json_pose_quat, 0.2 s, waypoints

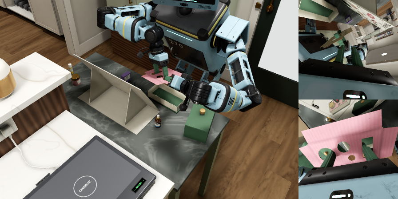R 410 79 180, 14 36 -92, -31 -87 -39, 75. L 495 189 275, -31 -87 -39, 64 -50 59, 23. Base. Camera 1226 692 1022, -54 -46 -70, -65 76 0
{"right": {"position": [0.410, 0.079, 0.180], "rotation": [0.194, -0.965, 0.170, -0.036], "gripper": 0.075}, "left": {"position": [0.495, 0.189, 0.275], "rotation": [0.451, 0.805, 0.219, -0.317], "gripper": 0.023}, "base": [0.000, 0.000, 0.000]}

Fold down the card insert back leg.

{"right": {"position": [0.410, 0.078, 0.180], "rotation": [0.196, -0.965, 0.170, -0.037], "gripper": 0.065}, "left": {"position": [0.500, 0.188, 0.269], "rotation": [0.476, 0.819, 0.150, -0.282], "gripper": 0.020}}
